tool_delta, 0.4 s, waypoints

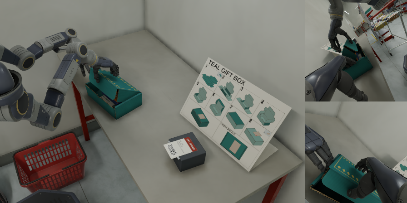R -228 829 1132, 4 100 3, 74 -5 67, 70, tips 15 4 125, 21 89 125, 4 90 125, -12 90 122, -28 90 109. L -335 909 1244, 22 94 -27, -63 35 70, 96, tips 15 12 123, 21 -103 125, 4 -106 125, -13 -107 121, -28 -103 103. Base. Camera 1774, 0 66 75, 100 0 0

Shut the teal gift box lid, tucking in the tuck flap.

R499503502500500500484t499506500i500500501m500500500r500500500l500501500 L502506515494502499490t500500500i500512503m501511502r500500500l500499500 B500500500
